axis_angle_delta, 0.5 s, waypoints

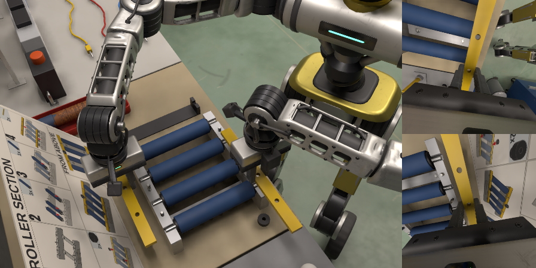R 563 -265 118, 0 0 -100, 87 -49 0, 24. L 390 -40 125, 0 0 -100, -87 49 0, 24. Camera 803 134 842, -48 -37 -79, -55 83 -5

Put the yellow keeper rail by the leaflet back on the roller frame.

right position: -3.9 2.1 0.5; rotation: 0.57 -0.82 0.02 0.1; gripper: 1.4
left position: -5.8 -9.0 -0.3; rotation: -0.92 -0.24 -0.31 0.2; gripper: 1.4
